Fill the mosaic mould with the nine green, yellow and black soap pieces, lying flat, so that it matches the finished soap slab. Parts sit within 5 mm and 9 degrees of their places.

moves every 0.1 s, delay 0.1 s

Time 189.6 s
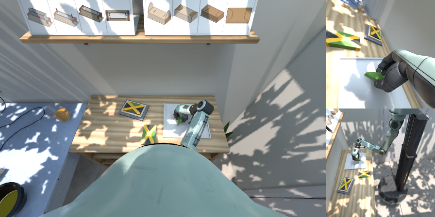C555 R529703367501600498431502572023t519533649i531575650m508575650r487550572e515664274 E500556

R460500509501514501500
R460500510501514501500
R460500510501514500500
R461500510501514500500
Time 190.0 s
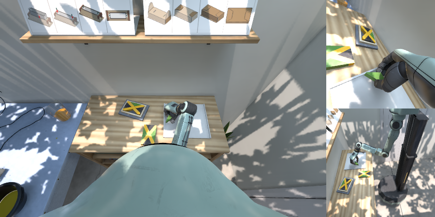C555 R511703371500600498448502585023t519533649i531575650m508575650r487550572e507666268 E500556

R461500509501514500500
R460499509500515500500
R460499509500515500500
R460500510501514500500
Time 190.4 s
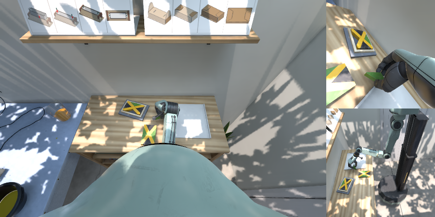C555 R493703375500600498469502595023t519533649i531575650m508575650r487550572e503666266 E500556

R461500509501514501500
R461499509501514501500
R461499509501514500500
R460499509500514500500
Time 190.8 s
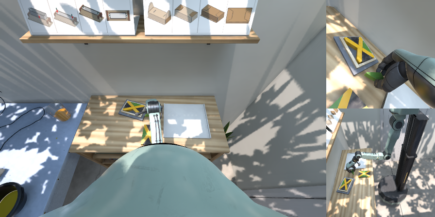C555 R475703379500600499490501599023t519533649i531575650m508575650r487550572e498666268 E500556

R459500510500514500500
R459500510500515500500
R461499510500514501500
R465501509501512501500
